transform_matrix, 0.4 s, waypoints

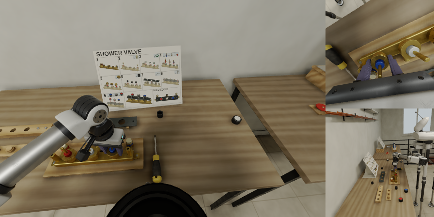R 508 151 72, 0 1 -100, 22 98 0, 45. Base. Head -6 47. Camera 249 -8 563, 68 -7 -73, -10 -100 0
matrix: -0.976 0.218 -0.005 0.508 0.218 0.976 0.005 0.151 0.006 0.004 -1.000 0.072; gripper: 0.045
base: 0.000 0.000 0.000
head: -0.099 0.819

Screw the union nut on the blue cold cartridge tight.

matrix: -0.976 0.219 -0.005 0.508 0.218 0.976 0.005 0.151 0.006 0.004 -1.000 0.072; gripper: 0.068
